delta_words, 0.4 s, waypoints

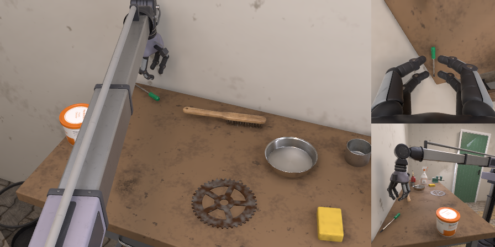R -151 948 1398, 1 99 11, -73 8 -68, 22, tips 18 -21 145, 18 17 144, -18 17 144, -18 -17 144. Camera 1072, -3 64 77, 100 4 0

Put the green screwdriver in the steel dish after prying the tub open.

R left 4 up 2 away 13 tipaway 2 open 10t500497501i500507502m500507502r500493502
